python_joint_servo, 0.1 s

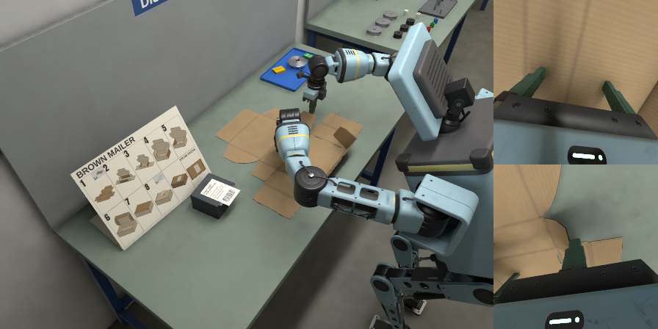R joints 134 16 -99 58 102 -90 40, 654 -138 71, 0 0 -100, 1 -100 0, 0. L joints 122 22 -86 74 94 -85 -37, 611 88 16, 0 -17 -99, -100 -1 0, 109. Torso joints 302. Base. Camera 82 1071 1102, 42 -55 -72, -81 -59 -2
right.servo_j([2.345, 0.287, -1.731, 1.019, 1.777, -1.571, 0.703])
right.gripper.move(0.000)
left.servo_j([2.131, 0.383, -1.509, 1.297, 1.633, -1.479, -0.648])
left.gripper.move(0.109)
torso.move(0.302)
base.move(0.000, 0.000, 0.000)

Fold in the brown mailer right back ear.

right.servo_j([2.349, 0.226, -1.704, 0.966, 1.838, -1.545, 0.709])
left.servo_j([2.115, 0.385, -1.518, 1.307, 1.618, -1.457, -0.648])
left.gripper.move(0.110)
torso.move(0.300)
